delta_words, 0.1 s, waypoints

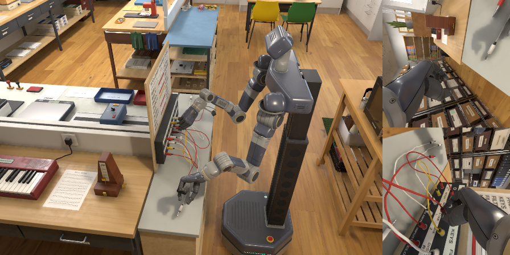R -69 1047 1365, -68 72 13, -19 0 -98, 1, tips 13 36 124, 16 59 125, 6 45 63, -10 43 55, -22 42 50. L -36 1033 836, -33 71 -62, 89 0 -46, 13, tips 15 -27 125, 16 -67 125, 6 -44 74, -10 -40 66, -21 -39 60. Base. Camera 1222, 0 61 79, 100 1 0

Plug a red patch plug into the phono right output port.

R left 6 up 1 away 2 tipaway 0 close 1t502508498i501493498m500499501r500500501l500500501 L away 1 open 1t500499499i501500500m500500499r500500499l500500500 B500500500
